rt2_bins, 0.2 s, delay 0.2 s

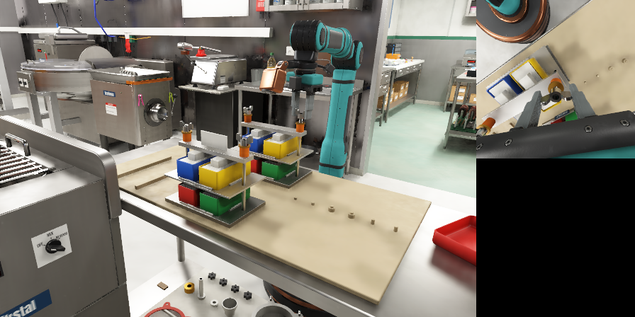R 522 -70 233, 1 0 -100, 60 80 0, 47. Base. Camera 1561 106 465, -88 -32 -34, -35 94 1

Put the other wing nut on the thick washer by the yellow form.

0 128 128 124 128 128 128 170 128 128 128
